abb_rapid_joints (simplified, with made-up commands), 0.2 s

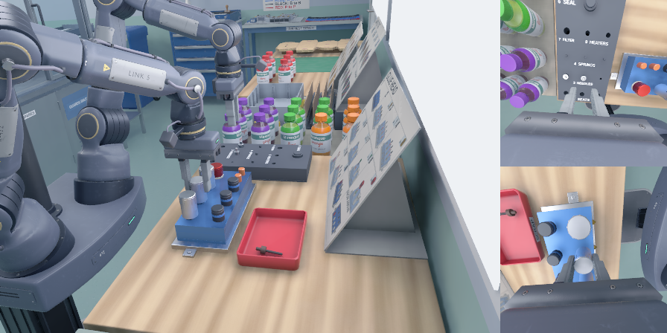R joints -23 34 18 97 -28 66 -35, 400 7 56, 0 0 -100, -100 1 0, 32. L joints -7 9 -10 100 -20 71 4, 408 294 107, 0 0 -100, 1 -100 0, 28. Torso joints 455. Base. Camera 720 -724 475, -23 87 -44, 97 23 -7
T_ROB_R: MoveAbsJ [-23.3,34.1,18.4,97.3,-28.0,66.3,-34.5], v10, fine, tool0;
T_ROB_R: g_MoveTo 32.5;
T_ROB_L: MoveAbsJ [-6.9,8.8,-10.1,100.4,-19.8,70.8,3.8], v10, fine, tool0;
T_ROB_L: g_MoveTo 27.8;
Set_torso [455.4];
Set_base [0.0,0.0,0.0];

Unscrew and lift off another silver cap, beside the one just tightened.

T_ROB_R: MoveAbsJ [-18.9,35.1,24.5,97.2,-31.4,67.9,-60.4], v150, fine, tool0;
T_ROB_R: g_MoveTo 0.2;
Set_base [0.0,-0.2,0.0];
